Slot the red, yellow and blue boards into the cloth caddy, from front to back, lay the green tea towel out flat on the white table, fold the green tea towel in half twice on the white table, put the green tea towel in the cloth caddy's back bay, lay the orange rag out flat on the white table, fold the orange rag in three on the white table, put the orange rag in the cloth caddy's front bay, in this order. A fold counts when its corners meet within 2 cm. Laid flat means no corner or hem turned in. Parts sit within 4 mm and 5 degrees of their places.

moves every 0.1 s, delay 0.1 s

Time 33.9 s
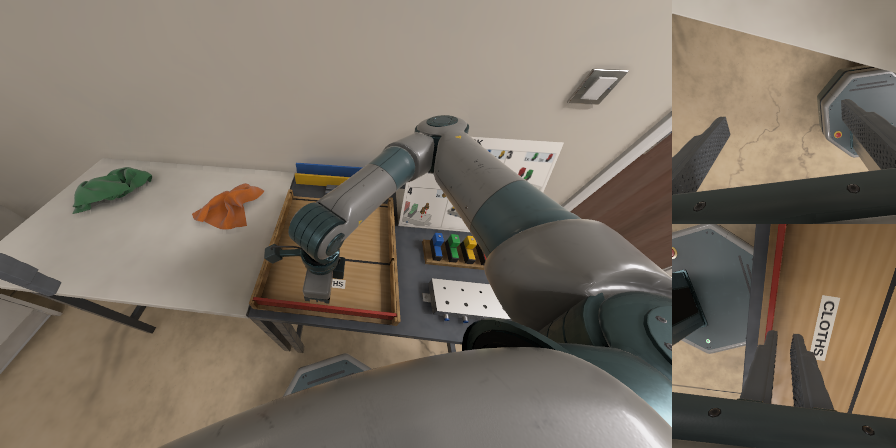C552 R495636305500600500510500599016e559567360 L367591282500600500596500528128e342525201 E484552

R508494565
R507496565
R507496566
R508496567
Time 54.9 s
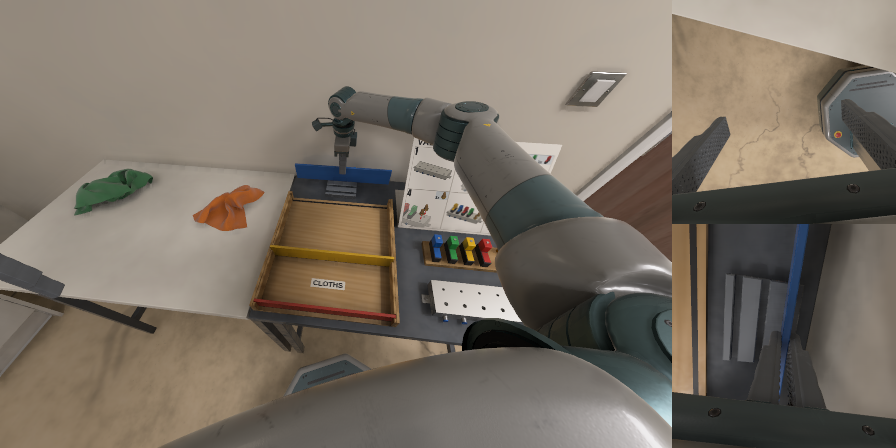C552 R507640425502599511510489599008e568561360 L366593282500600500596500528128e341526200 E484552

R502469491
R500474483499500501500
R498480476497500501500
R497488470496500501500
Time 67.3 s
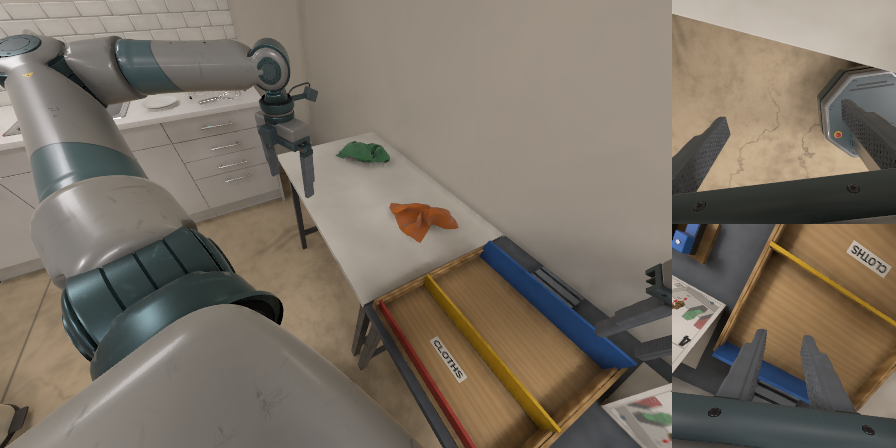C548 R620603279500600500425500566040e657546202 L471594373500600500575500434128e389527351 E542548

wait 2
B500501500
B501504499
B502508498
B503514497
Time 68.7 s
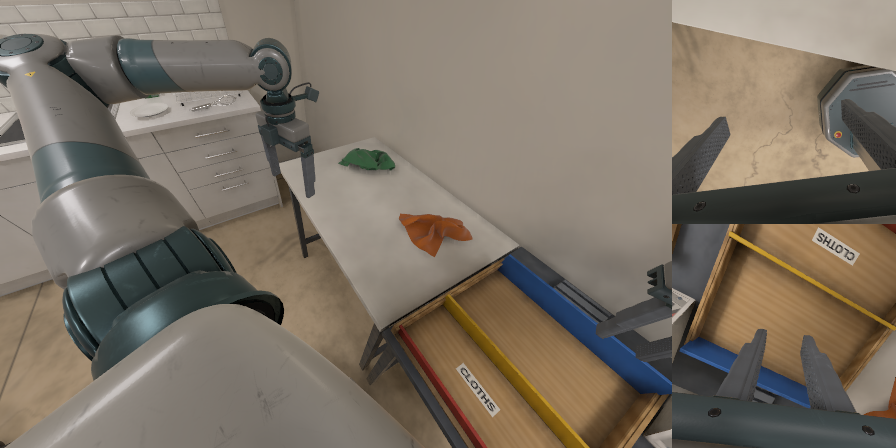C548 R620603278500600500425500566040e656546202 L471594373500600500575500434128e389527352 E542548

B511554486
B512557485
B512560484
B513563484
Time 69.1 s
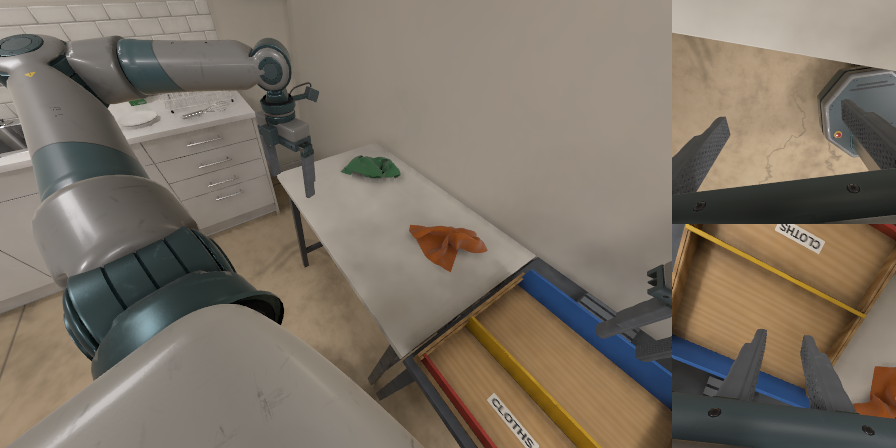C548 R620603278500600500425500566040e657546202 L471594373500600500575500434128e389527352 E542548

B514566483
B514567483
B514569482
B515571482
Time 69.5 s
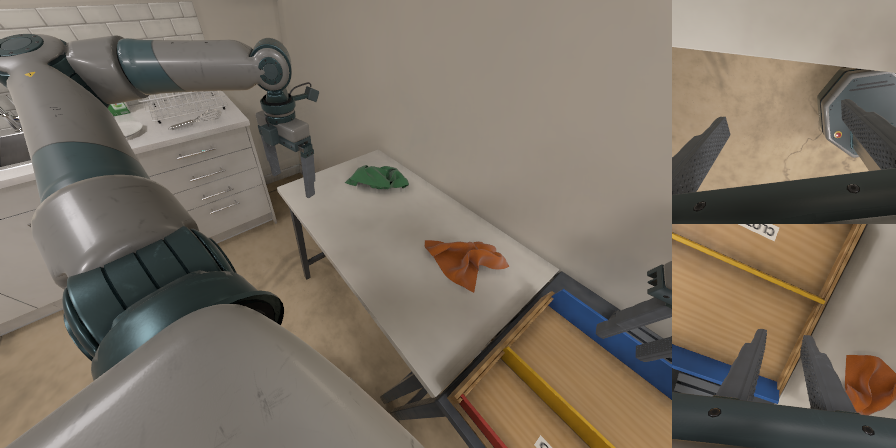C548 R621603278500600500425500566040e657546202 L471594373500600500575500434128e389527351 E542548

B516572481
B516572481
B515572481
B515572481
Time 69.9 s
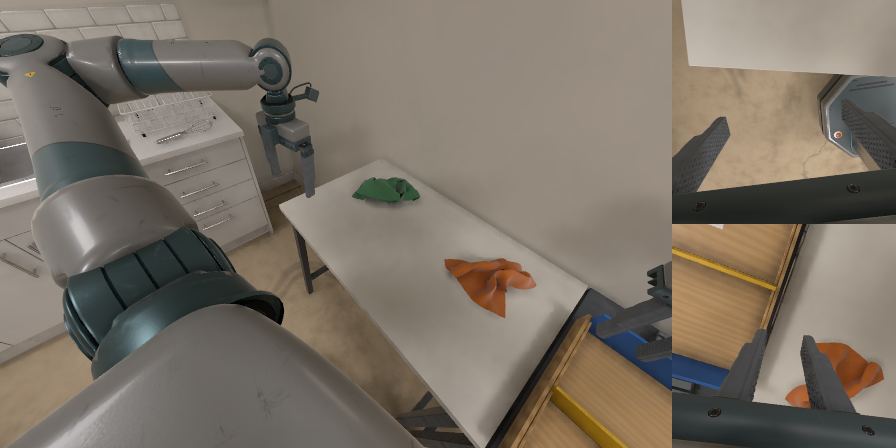C548 R621603278500600500425500566040e657546202 L472594373500600500575500434128e389527351 E542548

B515572481
B515571482
B515570482
B515569482
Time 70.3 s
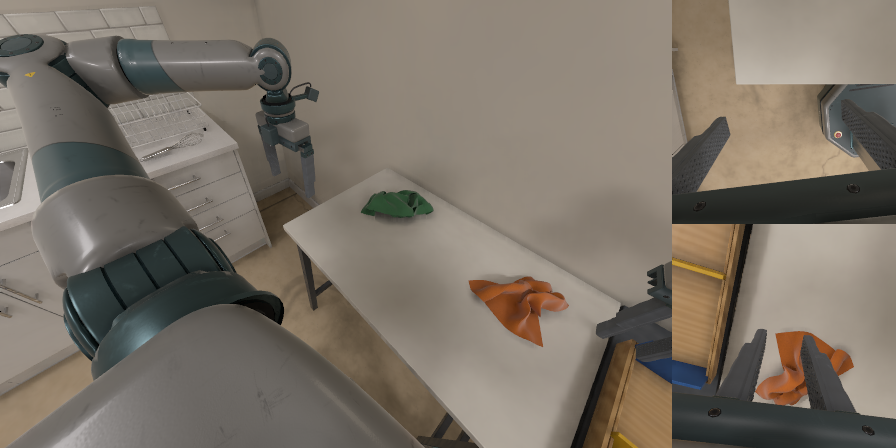C548 R621603278500600500425500566040e657546202 L471594373500600500575500434128e389527351 E542548

B514567482
B513564483
B513562484
B513559485
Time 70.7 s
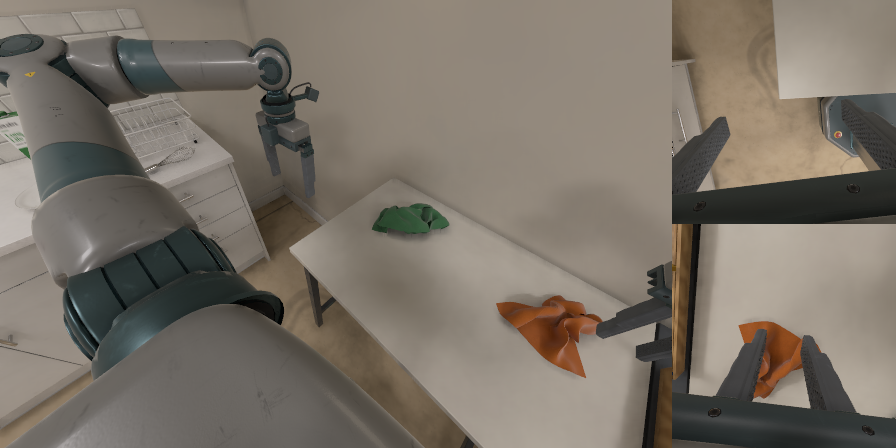C548 R621603278500600500425500566040e657546202 L472595373500600500575500434128e389527351 E542548

B512556486
B511553486
B510549487
B509545488
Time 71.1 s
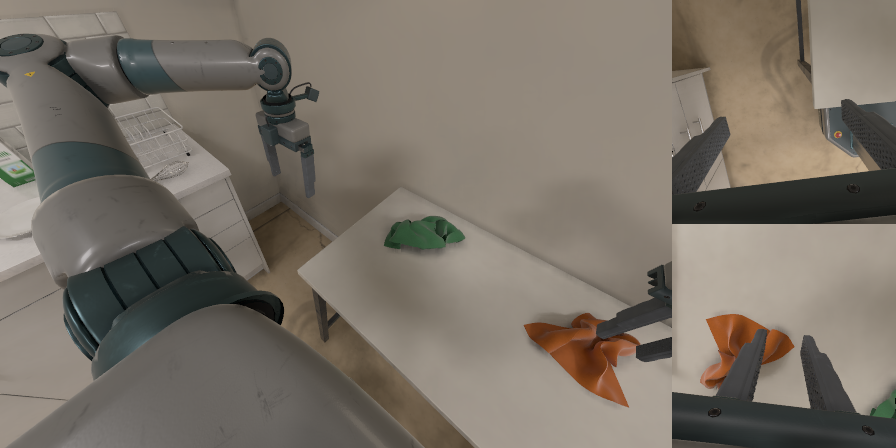C548 R621603278500600500425500566040e657546202 L472594373500600500575500434128e389527351 E542548

B508541490
B507537491
B506532492
B506527492
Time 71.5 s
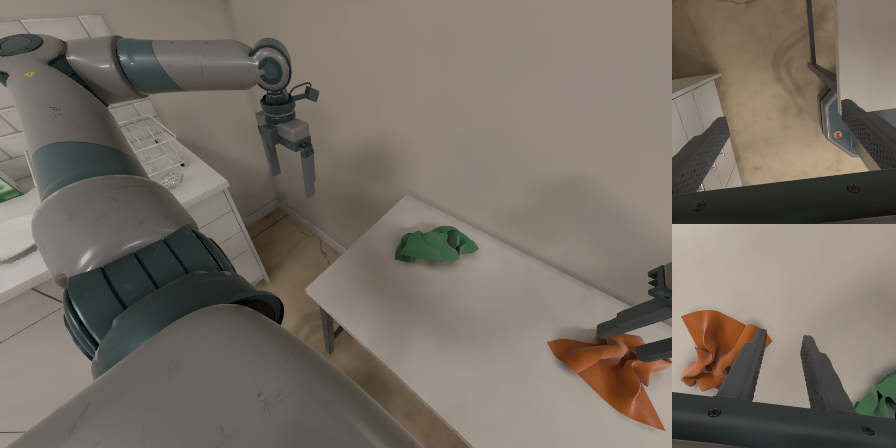C548 R621603278500600500425500566040e657546201 L472594373500600500575500434128e389527351 E542548

B505522494
B503517496
B502512497
B502507498
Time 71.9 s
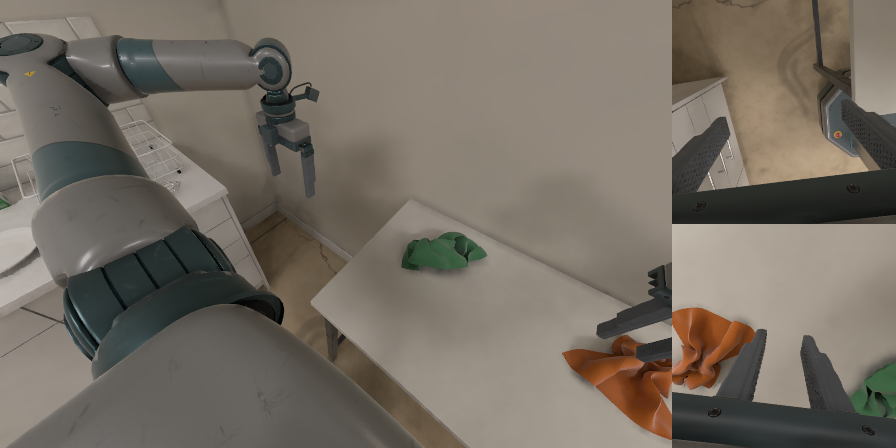C548 R621603278500600500425500566040e657546201 L472595373500600500575500434128e389527351 E542548

hold
hold
hold
hold
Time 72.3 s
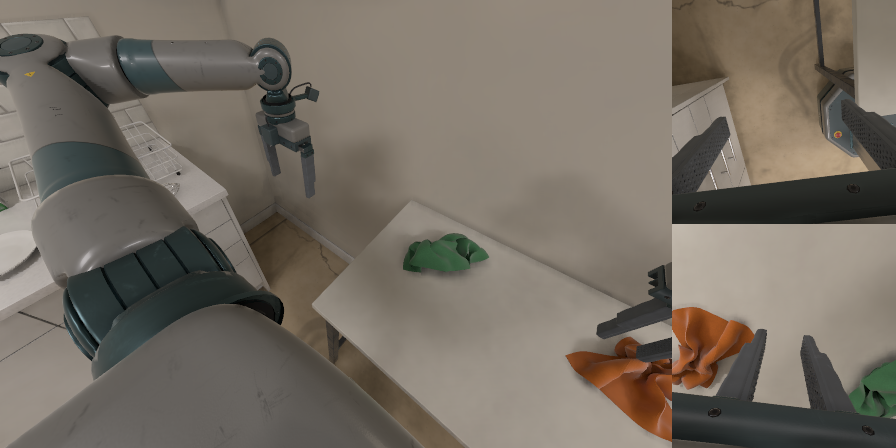C548 R621603278500600500425500566040e657546202 L472594373500600500575500434128e389527351 E542548

hold
hold
E489501
E463504
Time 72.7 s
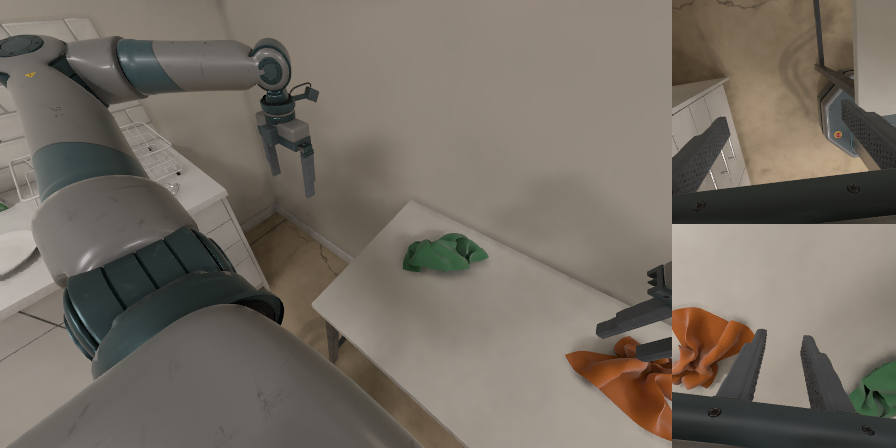C548 R621603278500600500425500566040e657546202 L471594373500600500575500434128e389527351 E542548

E429507
E399510
E383511
E384511
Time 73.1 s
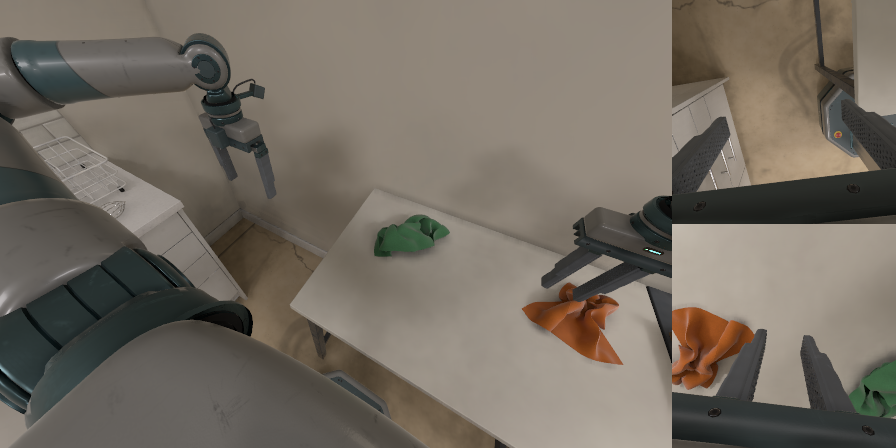C549 R606602306500600500411500546040e659546241 L438594362500600500589500454128e363527321 E528549

E403509
E436506
hold
hold
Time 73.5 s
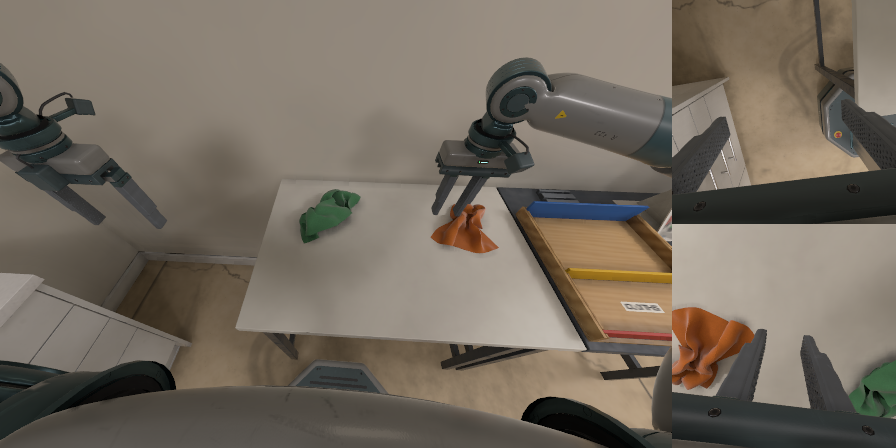C552 R564602344500600500400500504040e641545308 L389593322500600500600500497128e339526253 E503552

hold
hold
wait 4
L500500498500499500500
L500501498500498499500
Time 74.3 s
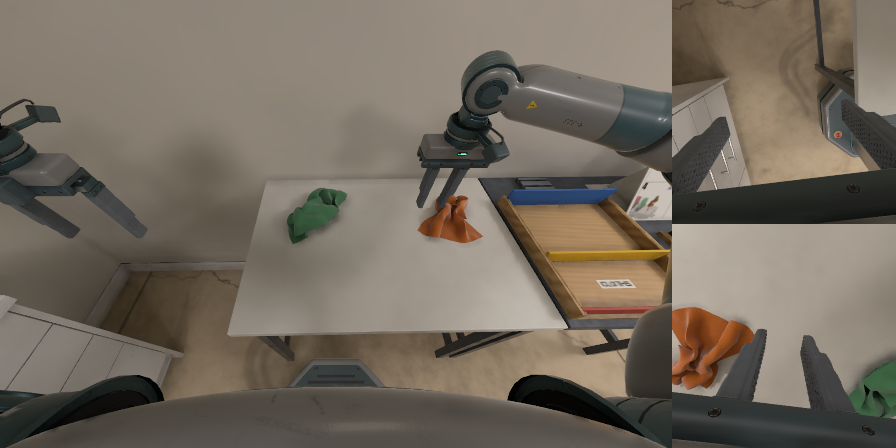C552 R559601347500600500400500500040e637545314 L385593317500600500600500501128e338526246 E500552

L499503498500497498500
L498505498500496497500e498509497
L498508498501495497500
L498510498501494496500e497515495
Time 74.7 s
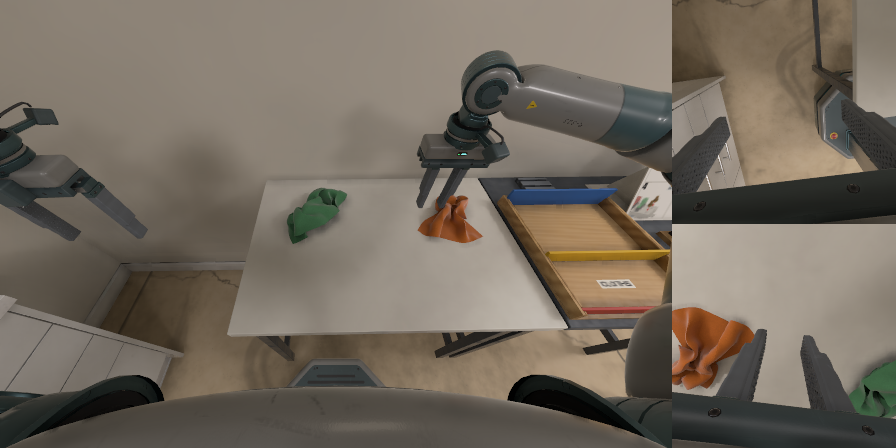C552 R559601347500600500400500500040e637545314 L384594317502600500600498504128e337528245 E500552

L499512499500493495500
L500514499500493494500
L502517500500492494500e496527496
L504519501500492493500
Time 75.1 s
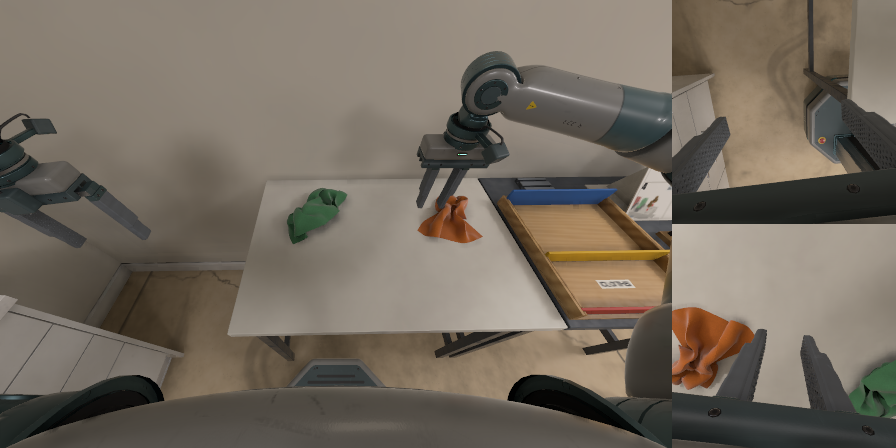C552 R559602347500600500400500500040e637545314 L384599317508600501599492512128e336536244 E500552

L507521502499491492500e498532501
Re500500501 L510523503499492491500e499536503
L514524505499492491500e500538506
L519526507498493491500e502542511
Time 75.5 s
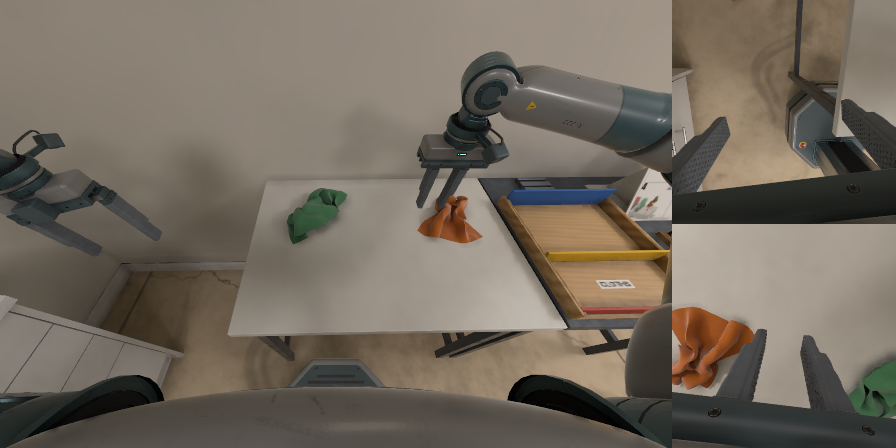C552 R559602347500600500400500500040e637545314 L386606319517599501596483521128e335548243 E500552

L524526511498493490500
L530525514498494490500e507550522
L536525517498496490500e510552528
L541524519497497491500e513550534
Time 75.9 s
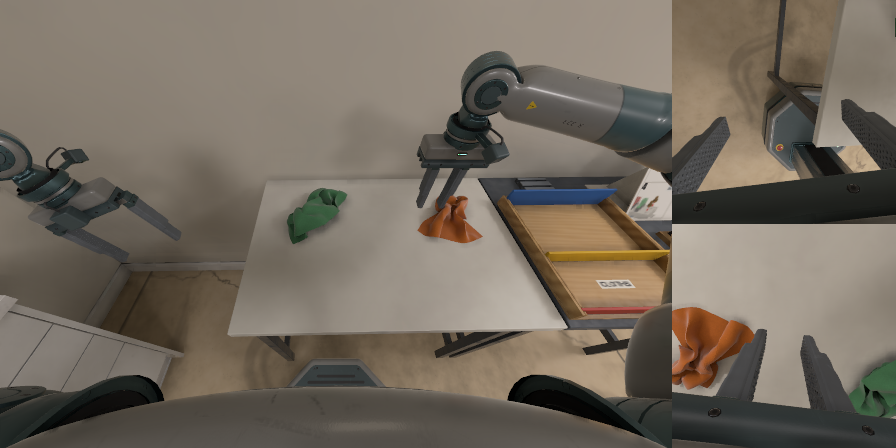C552 R559602347500600500400500500040e637545314 L393614323527596500592474529128e336560247 E500552

L546522521497498492500e516547540
L551519523497500493500e519543545
L555516524497501494500e522538549
L558512525497503495500e525532553
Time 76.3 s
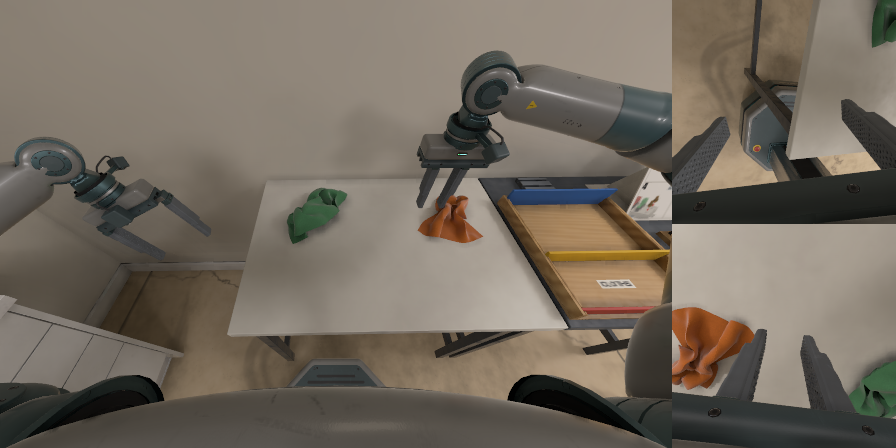C552 R559601347500600500400500500040e637545314 L408622329536593497589467531128e340575258 E500552

L560509524497504496500e528527556
L562505524498505497500e531521559
L562502523499506499500e533514561
L562499522499506501500e536507562
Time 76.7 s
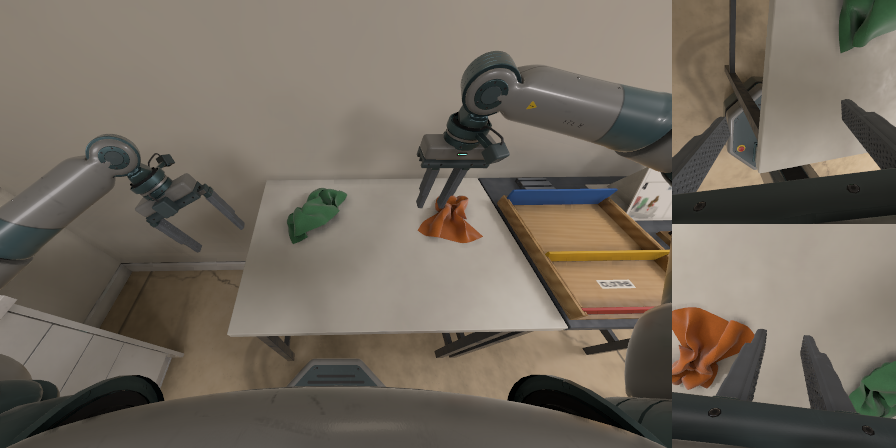C552 R559602346500600500400500500040e637545314 L426625338540591492589464529128e348584275 E500552

L561496520500507503500e538501562
L559494519500507504500e539495560
L557492517501507506500e540489558
L554491515502507507500e541484556
